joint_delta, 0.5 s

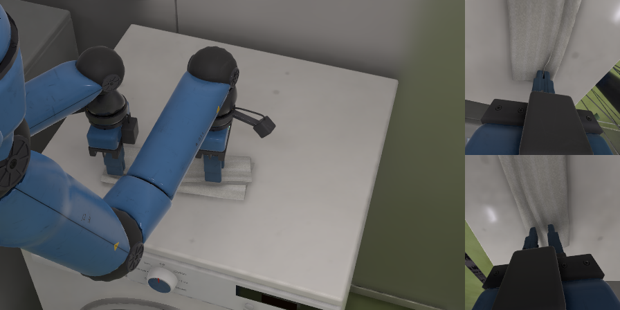R joints 8 18 89 0 -107 -108, 538 -280 884, 0 0 -100, 99 17 0, 23. L joints -38 29 69 0 -99 -42, 498 -107 871, 0 0 -100, -99 -17 0, 2. Torso joints 719. Camera -246 -562 1820, 65 21 -73, 31 -95 1

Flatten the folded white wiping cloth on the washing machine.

R496509474494500502500 L500500500500500500503
